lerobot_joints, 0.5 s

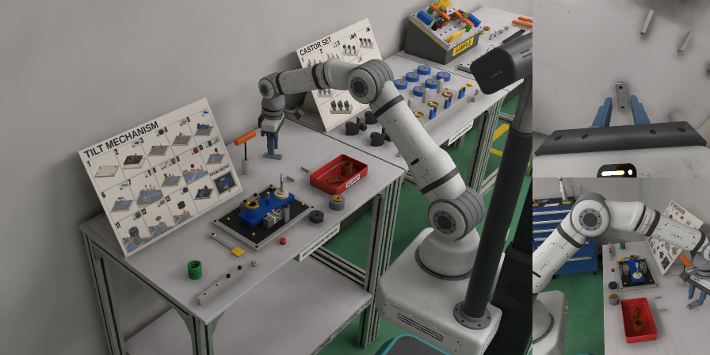R joints 6 43 73 0 64 -28, 705 -67 34, 0 0 -100, -37 93 0, 33. Torso joints 404. Camera -320 1263 1081, 51 -64 -57, -78 -62 0
{"j1.pos": 5.9, "j2.pos": 43.2, "j3.pos": 73.4, "j4.pos": -0.1, "j5.pos": 63.6, "j6.pos": -27.9, "grip.pos": 30, "t1.pos": 403.8}

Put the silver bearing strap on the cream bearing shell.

{"j1.pos": 5.8, "j2.pos": 43.7, "j3.pos": 74.0, "j4.pos": 0.0, "j5.pos": 62.3, "j6.pos": -27.9, "grip.pos": 30, "t1.pos": 403.8}
